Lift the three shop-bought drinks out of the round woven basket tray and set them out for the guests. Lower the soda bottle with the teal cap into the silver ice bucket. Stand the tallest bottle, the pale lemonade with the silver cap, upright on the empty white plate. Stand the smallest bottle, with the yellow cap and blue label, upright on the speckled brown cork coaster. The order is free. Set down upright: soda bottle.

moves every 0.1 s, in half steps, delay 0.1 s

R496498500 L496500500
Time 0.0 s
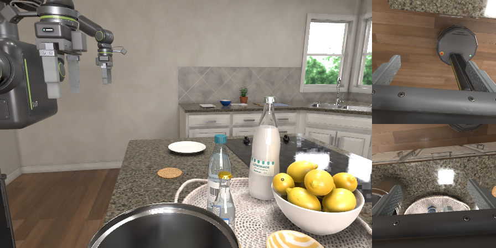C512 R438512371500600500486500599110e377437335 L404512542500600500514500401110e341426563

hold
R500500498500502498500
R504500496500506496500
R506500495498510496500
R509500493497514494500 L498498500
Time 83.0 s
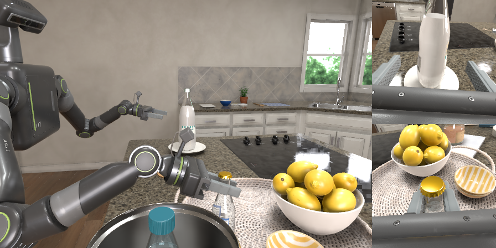C512 R529566373594535505506500400025e412575352 L473553552598517488488500401110e356576576

R496464502
R494456505
R495450507498498500500
R495448509500496500500
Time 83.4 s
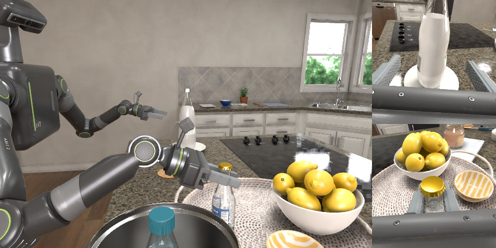C512 R529559373594534506506500400025e414573351 L473553551598517488488500401110e356576576

R492442515500494498500
R488440519500494498500
R485442526500492500500
R481448532500490500500
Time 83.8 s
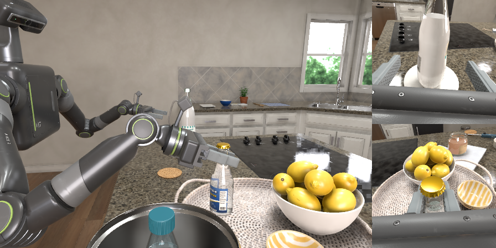C512 R528548376594534509510500400025e418568349 L473553551598517488488500401110e356576576

R480454540500488498500
R477464547500486500500
R473474553500484500500
R472484557500482500500
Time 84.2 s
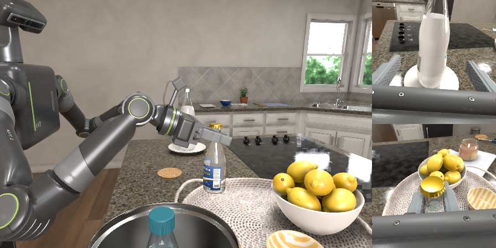C512 R524538385592535517518500402025e422565349 L473553551598517488488500401110e356576576

R472492559500482500500
R472496557500482500500
R472498557500482498500
R474498559500482498500
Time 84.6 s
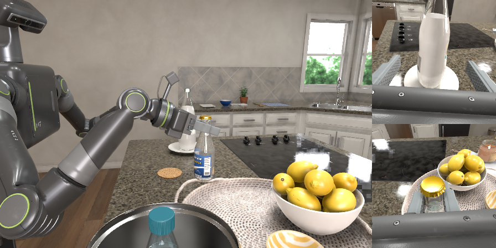C512 R518537398589535529531500405025e423567353 L473553552598517488488500401110e356576576

R476498559500484500500
R474498559500484500500
R474498557500484500500
R476498557500486500500
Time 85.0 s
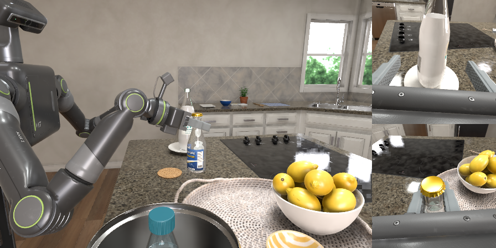C512 R513537411585534540543499410025e425571360 L473553552598517488488500401110e356576576

R476500557502486500500
R474502557502484500500
R472502557500484500500
R472500557500486500500
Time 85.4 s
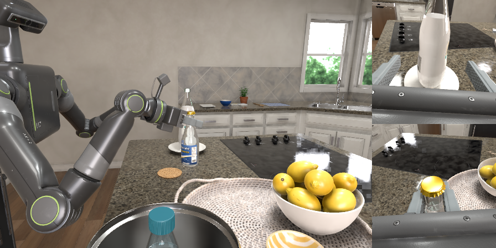C512 R509538424580534550553500415025e426575370 L473553552598517488488500401110e356576576

R474498557500486500500
R474498557500486500500
R474498557500486500500
R476500557500486500500
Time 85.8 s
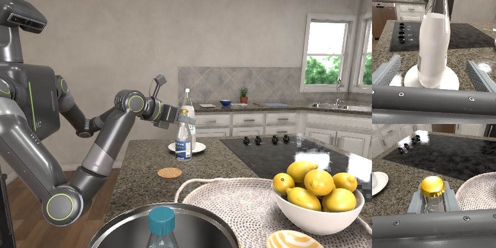C512 R503538437574534558562500421025e426578382 L473553552598517488488500401110e356576576

R474502557500486500500
R472504555500486500500
R472504555500486500500
R474504557502486500500
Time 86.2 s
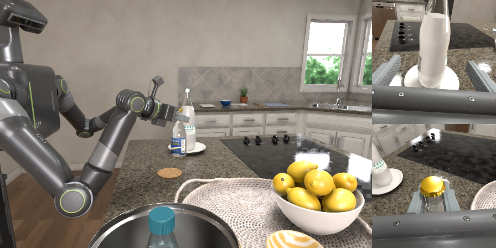C512 R498539450568535565570500428025e425581395 L473553552598517488488500401110e356576576

R476506557500486502500
R476508555500486502500
R475508553500486500500
R475510551500486500500
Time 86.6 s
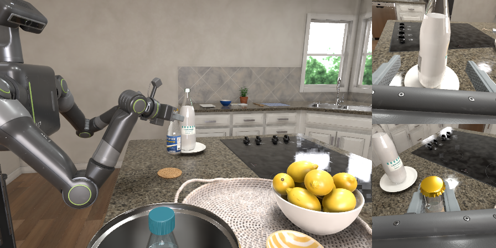C512 R494541463560535572577500436025e423583408 L473553552598517488488500401110e356576576

R475518549500486500500
R479528545500488500500
R486540534502490500500
R490548519502494500500
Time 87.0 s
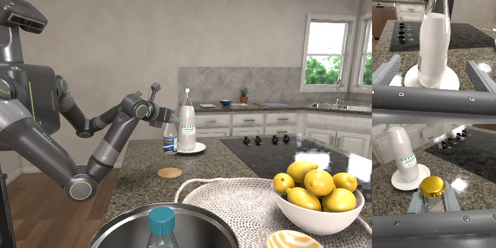C512 R489546474553535578583500444025e417584419 L473553552598517488488500401110e356576576

R493550507500496500500
R494546503
R496542500
R496534498
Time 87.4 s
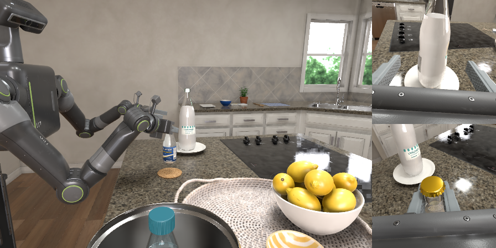C512 R488557478550534580585500447025e409588422 L473553552598517488488500401110e356576575

R496518498
R498506498
R500508498
R500514496
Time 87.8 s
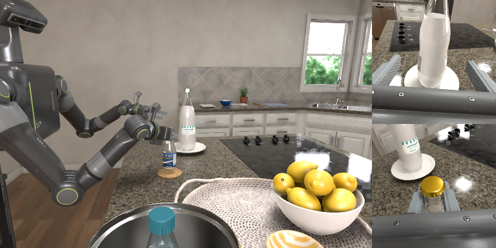C512 R488562478550534580585500447025e405590422 L473553552598517488488500401110e356576576

R498514496
R496510496
R496508498
R498504498
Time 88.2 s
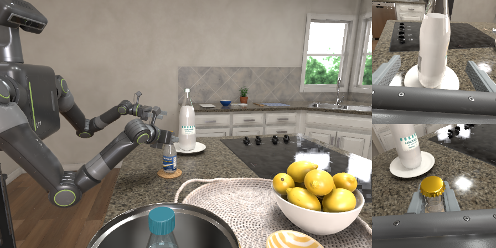C512 R488566478550534580585500447025e403591422 L473553552598517488488500401110e356576576

R498502496
R498502496
R498500496
hold
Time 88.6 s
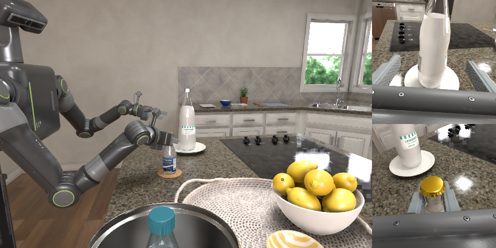C512 R488567478550534580585500447025e403591422 L473553552598517488488500401110e356576575

hold
hold
R500504496500498500540
R500504496500498500540
R500504498500500500540
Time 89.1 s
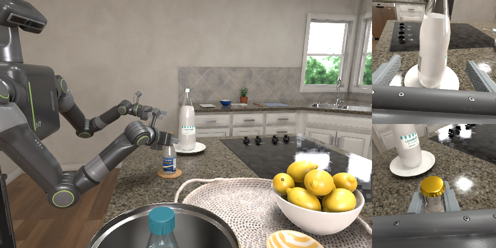C512 R488567478549534580585500447025e403591421 L473553552598517488488500401110e356576575

R500504498498500500540
R498498498500500500540
R496496498500500500540
R496496498500500500540
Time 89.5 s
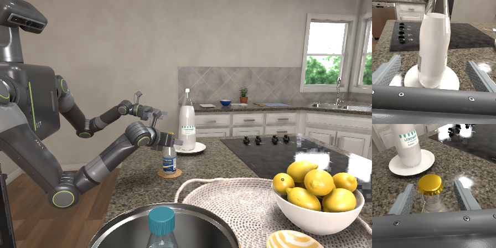C512 R488568478549535580585500447070e403591421 L473553552598517488488500401110e356576575

R498496498500500500533
hold
hold
hold
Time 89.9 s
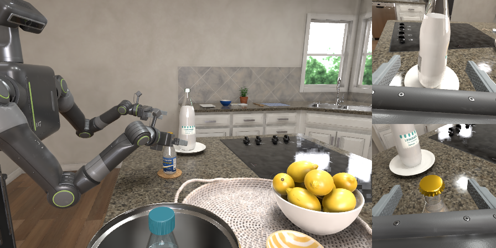C512 R488567478549535580585500447110e403591422 L473553552598517488488500401110e356576575

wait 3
R498500496
hold
R498498496
hold
hold
R497496494
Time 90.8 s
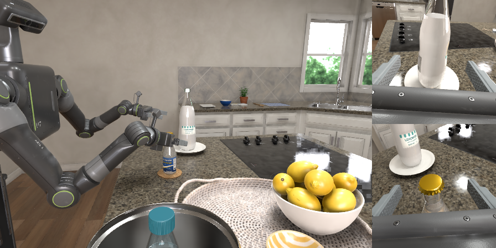C512 R488568478549535580585500447110e403591421 L473553552598517488488500401110e356576575

R495494490
R492488485
R490484479
R487478471
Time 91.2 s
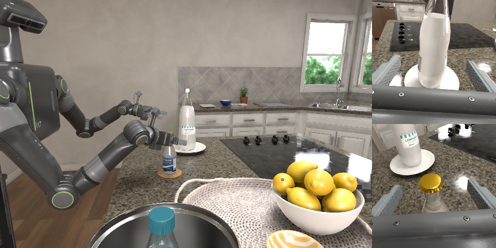C512 R487566476549535580585500447110e403592420 L473553552598517488488500401110e356576575

R484476465
R482474462
R479470458
R479468458
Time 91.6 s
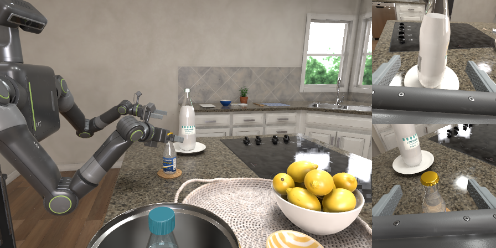C512 R484561468549535580585500447110e405592414 L473553552598517488488500401110e356576575

R479468458
R479468458
R479470456
R481472458
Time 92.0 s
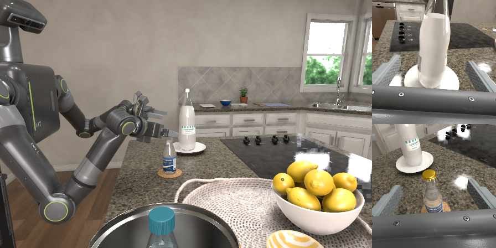C512 R479554459549535580585500447110e408592403 L473553552598517488488500401110e356576576

R484472463
R487476471
R489482477
R490488485
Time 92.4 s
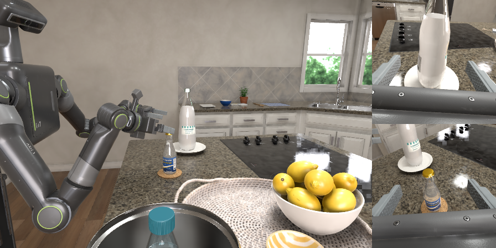C512 R476549452549535580585500447110e412590391 L473553552598517488488500401110e356576576

R493492489
hold
hold
hold
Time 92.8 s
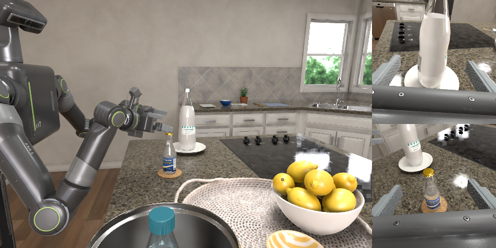C512 R475547451549535580585500447110e413589387 L473553552598517488488500401110e356576576

hold
hold
hold
hold
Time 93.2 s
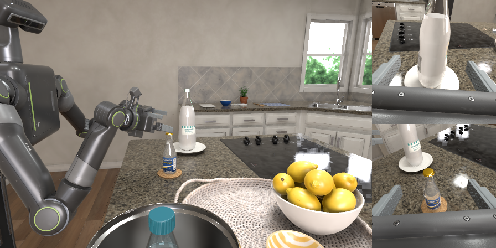C512 R475547451549535580585500447110e413589387 L473553552598517488488500401110e356576576

hold
hold
hold
hold
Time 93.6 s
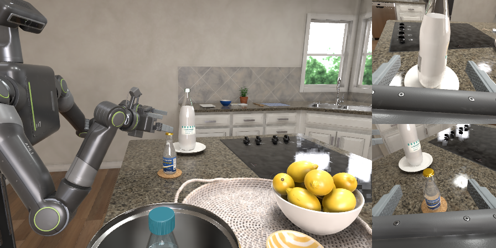C512 R475547451549535580585500447110e413589387 L473553552598517488488500401110e356576576

done
